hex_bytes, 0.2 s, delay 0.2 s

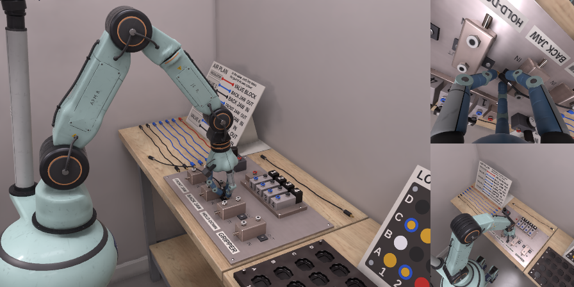R 18 713 1126, 7 100 2, -50 2 87, 17, tips 0 -19 147, 12 8 148, -14 9 149. Camera 755, -1 44 90, 100 2 0

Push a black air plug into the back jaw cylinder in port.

82D8137236B6824839FC080080080080080080081C7F5801
